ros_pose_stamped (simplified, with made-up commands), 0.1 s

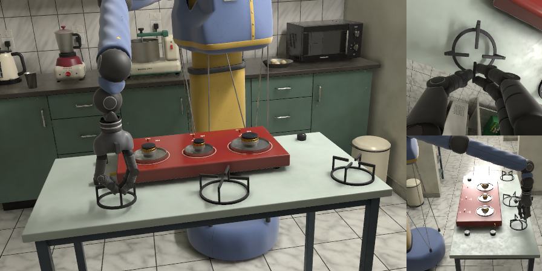R 845 -778 84, 0 0 -100, -7 100 0, 0, tips 0 -12 176, 15 11 178, -15 10 178. Base. Camera 1953 -950 632, -87 35 -34, 39 92 -5
pose: {position: {x: 0.8447, y: -0.7777, z: 0.0840}, orientation: {x: 0.037, y: -0.999, z: 0.001, w: 0.001}}
gripper: {position: 0.0000}
thumb: {thumb_x: 0.0000, thumb_y: -0.0120, thumb_z: 0.1759}
index: {index_x: 0.0152, index_y: 0.0106, index_z: 0.1780}
middle: {middle_x: -0.0152, middle_y: 0.0099, middle_z: 0.1779}
base: {forward: 0.0000, left: 0.0000, turn_left: 0.000}

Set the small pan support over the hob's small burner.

pose: {position: {x: 0.8445, y: -0.7774, z: 0.0907}, orientation: {x: 0.037, y: -0.999, z: 0.001, w: 0.002}}
thumb: {thumb_x: 0.0000, thumb_y: 0.0124, thumb_z: 0.1629}
index: {index_x: 0.0152, index_y: -0.0097, index_z: 0.1684}
middle: {middle_x: -0.0152, middle_y: -0.0101, middle_z: 0.1685}
